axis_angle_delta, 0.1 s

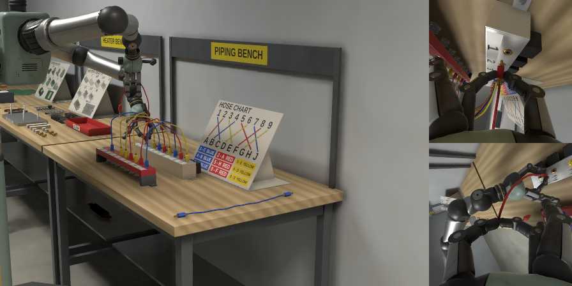R 478 -127 341, 28 61 -74, -31 -67 -67, 0, tips 0 -11 129, 23 77 145, 0 5 131, -23 78 145. L 526 -140 100, -2 -62 -79, 98 13 -13, 6, tips 0 12 144, 23 -96 135, 0 -11 146, -23 -96 134. Base. Camera -555 -2437 608, 52 83 -21, 85 -53 0

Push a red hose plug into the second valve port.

right position: 0.1 -0.4 0.3; gripper: 0.0; thumb: 0.0 0.4 -0.2; index: 0.0 0.1 0.0; middle: 0.0 -0.6 -0.4; ring: 0.0 0.0 0.0
left position: 0.0 -0.4 0.4; rotation: -0.10 -0.47 -0.88 3.1; gripper: 0.0; thumb: 0.0 -2.4 -1.3; index: 0.0 0.7 0.5; middle: 0.0 3.7 -2.4; ring: 0.0 0.7 0.5
base: 0.0 0.0 0.0
